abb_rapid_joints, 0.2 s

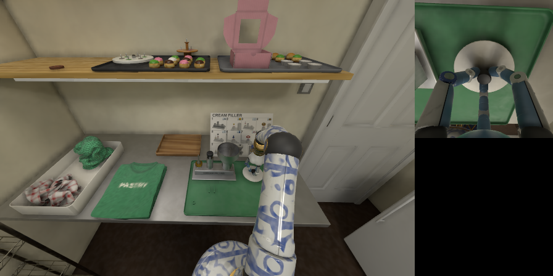R joints 27 46 4 81 -3 54 106, 556 -230 37, 0 0 -100, -63 -78 0, 20, tips 0 -17 146, 16 9 146, -16 9 146. Torso joints 522. Base. Camera 26 137 721, 79 -13 -60, -16 -99 0
MoveAbsJ [27.2,45.6,3.7,81.1,-3.3,53.6,106.0], vmax, fine, tool0;
g_MoveTo 19.5;
Set_thumb [0.0,-16.9,146.1];
Set_index [15.6,9.3,146.4];
Set_middle [-15.9,8.9,145.9];
Set_torso [522.3];
Set_base [0.0,0.0,0.0];

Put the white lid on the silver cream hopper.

MoveAbsJ [27.1,42.8,3.5,80.4,-2.9,57.1,105.8], vmax, fine, tool0;
g_MoveTo 4.5;
Set_thumb [0.0,3.8,135.0];
Set_index [-10.5,-6.5,128.3];
Set_middle [9.3,-5.5,129.0];
